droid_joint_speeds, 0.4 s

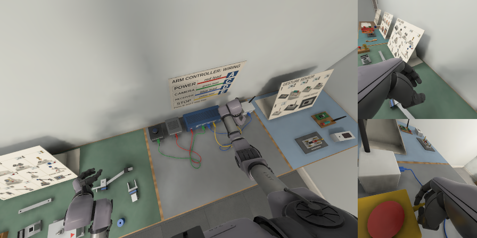R joints 20 19 59 -9 -93 132, 442 -533 836, 21 -1 -98, -73 -67 -15, 0, tips 6 42 108, 21 52 111, 5 45 63, -12 43 56, -28 40 51. L joints -32 23 135 -12 -68 107, 358 371 1004, 55 -30 -78, -31 -94 14, 24, tips 15 -27 124, 22 -66 125, 5 -67 125, -11 -40 66, -27 -38 60. Torso joints 565. Base. Head -18 65. Camera 218 -19 1656, 40 -13 -91, -31 -95 0

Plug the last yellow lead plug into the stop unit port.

[0.08, -0.03, -0.10, -0.03, 0.03, 0.00, 1.00, 0.000, 0.000, 0.000, 0.000, 0.000, 0.000, 0.000, 0.000, 0.000, 0.000, 0.000, 0.000, 0.000, 0.000, 0.000, 0.01, 0.01, 0.00, 0.00, 0.00, 0.00, 0.75, 0.000, 0.000, 0.000, 0.000, 0.000, 0.000, 0.000, 0.000, 0.000, 0.000, 0.000, 0.000, 0.000, 0.000, 0.000, 0.000, 0.000, 0.000, 0.000, 0.00, 0.00]
